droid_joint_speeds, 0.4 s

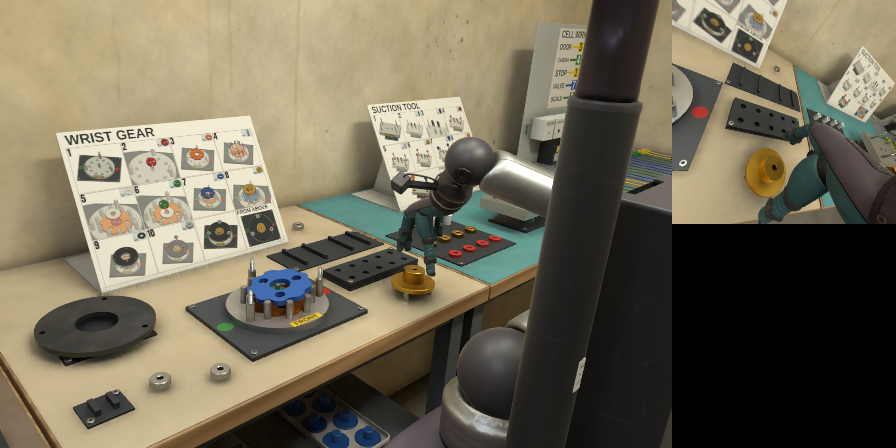R joints 109 70 129 125 -79 84 52, 355 -182 929, 0 0 -100, 90 -43 0, 96, tips 15 -12 123, 23 104 125, 6 104 125, -10 40 66, -22 39 59. Torso joints 499. Base. Camera -242 604 1338, 68 -65 -34, -68 -73 5

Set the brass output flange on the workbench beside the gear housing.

[-0.04, 0.05, -0.04, 0.01, -0.07, 0.01, 0.01, 0.16, 0.000, 0.043, 0.003, 0.000, -0.034, 0.001, 0.000, -0.033, 0.000, 0.000, 0.000, 0.000, 0.000, 0.000, 0.000, 0.000, 0.000, 0.000, 0.000]
